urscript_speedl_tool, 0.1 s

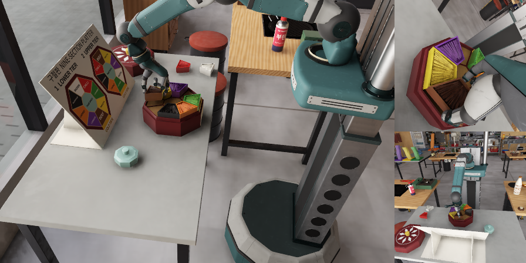R -137 676 980, -16 98 -14, 98 17 7, 38, tips 15 11 124, 15 85 126, 6 44 65. Base. Camera 793, 2 67 75, 100 -3 0

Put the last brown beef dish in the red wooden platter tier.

speedl(in_tool([0.006, 0.008, 0.054, 0.00, 0.00, 0.00]), a=5)
rq_move(192)
set_thumb([-0.009, 0.004, 0.002])
set_index([0.007, -0.011, 0.000])
set_middle([0.000, 0.005, -0.013])
set_base([0.000, 0.000, 0.00])
